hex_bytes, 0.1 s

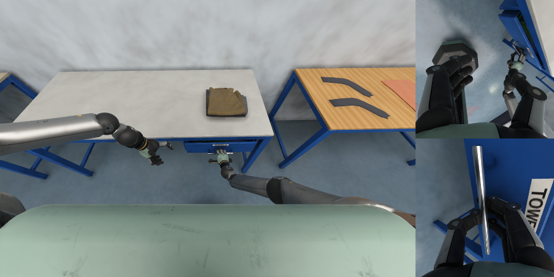R 89 916 450, -11 55 83, -1 -83 56, 0, tips 0 -1 142, 23 -5 140, 0 9 147, -23 -6 140. L -229 658 307, 32 94 10, 73 -31 61, 69, tips 0 56 145, 23 -31 146, 0 -31 147, -23 -31 147. Base. Head 0 58. Camera 1564, 0 85 53, 100 0 0

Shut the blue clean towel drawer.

7FE80B811800800800FFF80080080080080080080080080080080080080080080080080080073F800800800800800800800800800800800800800800800800800
